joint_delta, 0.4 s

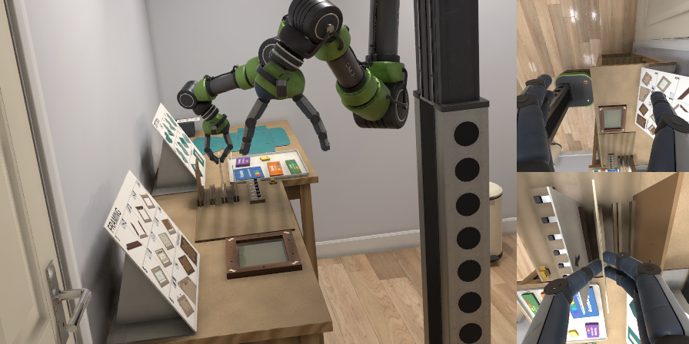R joints 27 32 45 -18 -111 -28, 510 -470 942, 2 0 -100, 100 0 2, 0, tips 0 -7 145, 12 7 146, -12 7 147. L joints 54 6 129 37 -108 137, 359 496 1207, 2 2 -100, 99 -14 2, 126, tips 0 75 145, 12 -74 147, -12 -74 147. Torso joints 842. Base. Camera 446 1669 1502, -3 -96 -28, -99 6 -11

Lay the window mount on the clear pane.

R512426672518468473501t500509496i500494498m500490496 L500500500500500500500 B500500500
